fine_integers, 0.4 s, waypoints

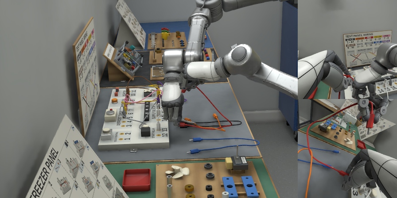R 622 185 52, -8 2 -100, 26 97 0, 0, tips 18 41 122, 19 63 123, 7 47 76, -11 44 67. L 595 247 210, 35 -52 -78, -93 -12 -34, 0, tips 17 -39 133, 17 -61 135, 7 -49 68, -11 -47 60. Base. Camera 663 1783 734, 3 -94 -34, -100 -2 -5
62215,18488,5159,-3967,-30335,-122,0,1807,4098,12232,1887,6294,12308,718,4695,7563,-1070,4427,6677,59465,24735,20957,20318,-19953,9823,0,1679,-3949,13342,1741,-6086,13531,710,-4905,6757,-1058,-4658,6039,0,0,0

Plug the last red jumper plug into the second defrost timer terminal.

63543,16677,11309,-9091,-27149,-1273,58,1907,5203,11839,2100,5268,11928,717,4693,7471,-1067,4428,6611,65720,22154,17087,21320,-21785,4976,0,1879,-7349,11643,2442,-2563,11567,704,-4853,6769,-1057,-4595,6050,-5,-1,2
